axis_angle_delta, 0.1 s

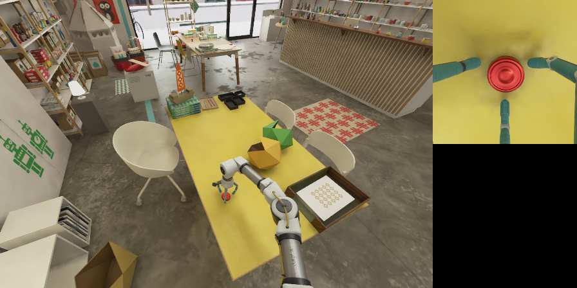R 736 -148 761, 0 0 -100, 95 -30 0, 80, tips 0 -47 199, 39 23 199, -41 24 199. Base. Head -7 43. Camera 164 -16 1789, 72 -9 -69, -12 -99 0

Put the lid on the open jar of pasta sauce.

position: 0.0 0.0 -0.7; rotation: 0.51 -0.84 -0.20 0.1; gripper: 7.3; thumb: 0.0 0.5 0.0; index: -0.1 -0.1 0.0; middle: 0.3 -0.2 0.0
base: 0.0 0.0 0.0
